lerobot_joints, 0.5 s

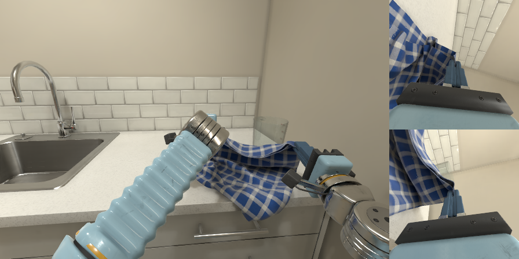R joints -38 60 66 72 31 -18 5, 292 471 1029, 15 97 20, -3 -20 98, 3. L joints 36 -53 -7 108 -60 44 -53, 67 592 1042, 20 94 -26, 5 26 96, 3. Torso joints 251. Camera -21 95 1201, 9 95 -29, 100 -9 0
{"right_j1.pos": -37.9, "right_j2.pos": 60.3, "right_j3.pos": 65.9, "right_j4.pos": 71.6, "right_j5.pos": 30.9, "right_j6.pos": -18.4, "right_j7.pos": 5.1, "right_grip.pos": 3, "left_j1.pos": 35.9, "left_j2.pos": -53.0, "left_j3.pos": -7.2, "left_j4.pos": 107.5, "left_j5.pos": -60.4, "left_j6.pos": 43.8, "left_j7.pos": -52.9, "left_grip.pos": 3, "t1.pos": 250.9}

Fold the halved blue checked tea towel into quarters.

{"right_j1.pos": -36.0, "right_j2.pos": 49.7, "right_j3.pos": 52.3, "right_j4.pos": 79.4, "right_j5.pos": 46.4, "right_j6.pos": -7.6, "right_j7.pos": 4.1, "right_grip.pos": 0, "left_j1.pos": 42.6, "left_j2.pos": -60.8, "left_j3.pos": 1.5, "left_j4.pos": 116.3, "left_j5.pos": -54.5, "left_j6.pos": 55.3, "left_j7.pos": -48.9, "left_grip.pos": 0, "t1.pos": 250.9}
